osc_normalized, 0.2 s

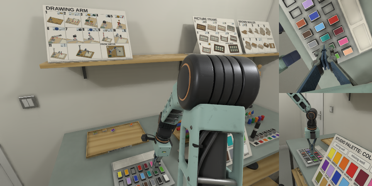R 392 -111 76, 2 14 -99, 98 -21 -1, 0. Base. Camera 8 105 666, 87 -30 -39, -33 -95 0

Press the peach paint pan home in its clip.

[0.135, -0.108, 0.003, -0.089, 0.026, -0.181, 1.00, 0.000, 0.000, 0.000]
